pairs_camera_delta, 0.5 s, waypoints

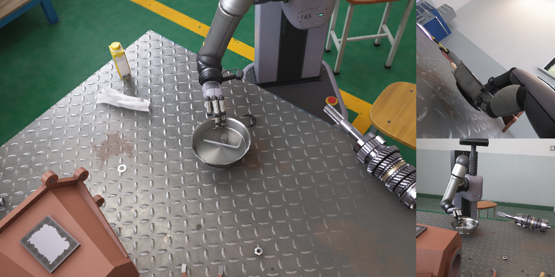R 31 -40 1118, 9 99 10, 0 10 -99, 0, tips 13 33 103, 20 43 105, 6 43 105, -8 37 47. Camera 930, -8 -59 -80

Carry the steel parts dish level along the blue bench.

position x=-10 y=-7 z=+5 rotation rx=-0.8 ry=-0.1 rz=-0.8 grip=+1 thumb thumb_x=+1 thumb_y=+28 thumb_z=-16 index index_x=-3 index_y=-14 index_z=-7 middle middle_x=-2 middle_y=-17 middle_z=-12 ring ring_x=+0 ring_y=-1 ring_z=+0
